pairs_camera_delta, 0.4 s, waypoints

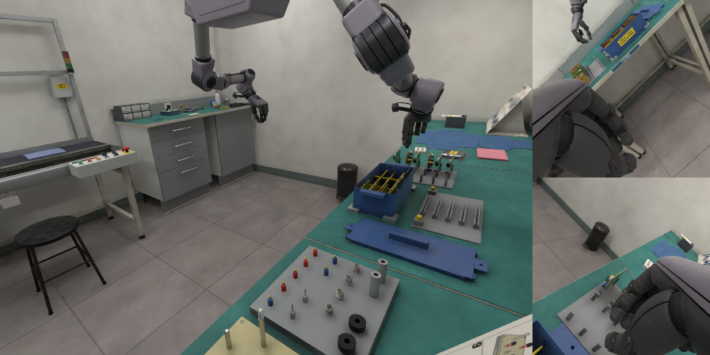R 511 -126 962, 7 89 45, 34 -45 83, 12, tips 15 34 124, 22 61 125, 5 61 126, -11 40 66, -27 38 59. L -33 -310 1443, 16 93 33, -68 -14 72, 8, tips 15 -35 124, 21 -58 125, 5 -58 125, -11 -40 66, -27 -38 59. Base. Camera 427, -6 -93 -36

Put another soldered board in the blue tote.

R: position x=+3 y=-23 z=+25 rotation rx=-0.2 ry=+26.1 rz=+10.2 grip=+1 thumb thumb_x=+0 thumb_y=+0 thumb_z=+0 index index_x=+0 index_y=-1 index_z=+0 middle middle_x=+0 middle_y=+0 middle_z=+0 ring ring_x=+0 ring_y=+0 ring_z=+0 little little_x=+0 little_y=+0 little_z=+0 | L: position x=+0 y=+0 z=+0 grip=+1 thumb thumb_x=+0 thumb_y=+0 thumb_z=+0 index index_x=+0 index_y=+0 index_z=+0 middle middle_x=+0 middle_y=+0 middle_z=+0 ring ring_x=+0 ring_y=+0 ring_z=+0 little little_x=-1 little_y=+0 little_z=+0 | base forward=+0 left=+0 turn_left=+0.0
